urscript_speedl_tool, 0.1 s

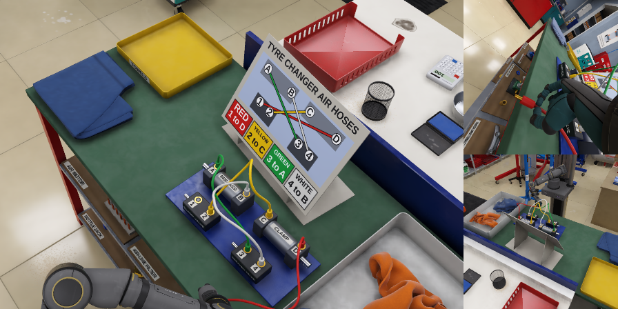R 1 1286 509, 16 98 6, -34 0 94, 0, tips 16 30 91, 19 44 92, 5 37 53. Base. Camera 1315, 3 80 61, 100 -4 0

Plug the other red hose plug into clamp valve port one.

speedl(in_tool([-0.024, 0.105, -0.038, -0.03, -0.26, -0.10]), a=5)
rq_move(253)
set_thumb([0.000, 0.000, 0.000])
set_index([0.000, 0.000, 0.000])
set_middle([0.000, 0.000, 0.000])
set_base([0.000, 0.000, 0.00])
